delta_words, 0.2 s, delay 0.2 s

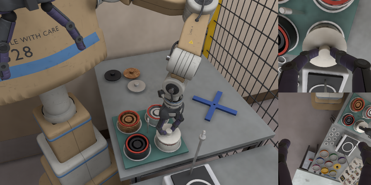R -179 230 342, 0 100 0, 78 0 63, 126, tips 0 -74 146, 0 74 147. L 105 651 482, 0 100 0, 89 0 45, 17, tips 0 17 146, 0 -17 146. Base. Camera 740, -1 69 72, 100 1 0

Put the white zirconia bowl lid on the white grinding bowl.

R right 0 tipaway 0 L right 1 down 7 away 1 close 15t500481492i500528487 B500500500
